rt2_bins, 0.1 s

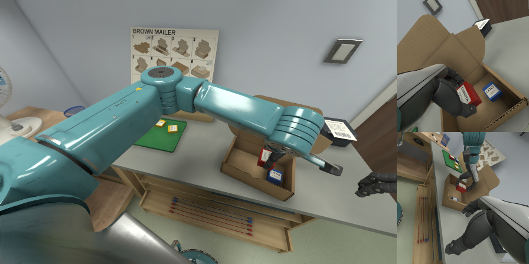R 410 -270 1033, 1 0 -100, 50 86 0, 85, tips 15 -3 124, 21 97 125, 4 97 125. L 478 -38 981, 0 0 -100, -100 0 0, 51, tips 15 -11 124, 21 -77 125, 4 -77 125. Base. Head 29 44. Camera 153 40 1334, 63 35 -70, 48 -88 0

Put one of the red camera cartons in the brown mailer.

0 128 128 128 128 128 128 31 128 128 128 128 128 128 128 128 128 129 127 119 128 128 128 160 128 128 128 128 128 128 128 128 128 128 128 128 128 128
